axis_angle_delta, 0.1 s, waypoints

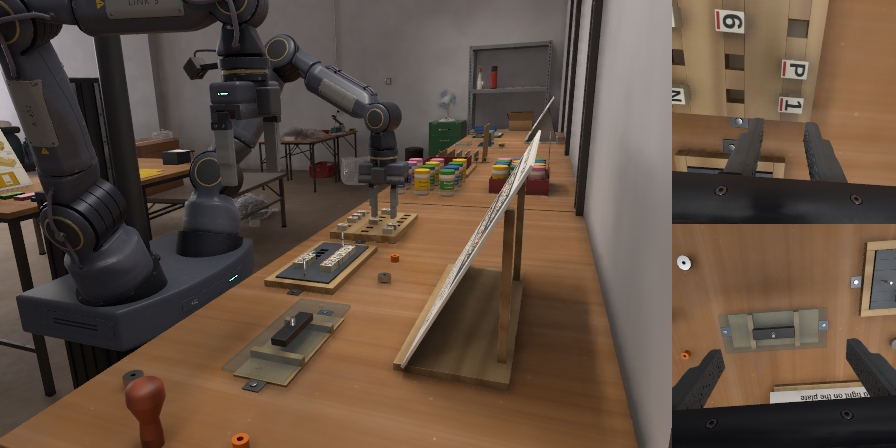R 422 -216 255, 0 0 -100, 0 100 0, 110. L 468 284 73, 0 0 -100, 100 -2 0, 36. Base. Camera 798 -828 361, -37 89 -26, 93 37 -4

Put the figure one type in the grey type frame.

right position: 0.0 -0.1 0.0
left position: 0.5 1.3 -1.7; rotation: 0.40 0.56 0.73 0.2
base: 0.0 0.0 0.0
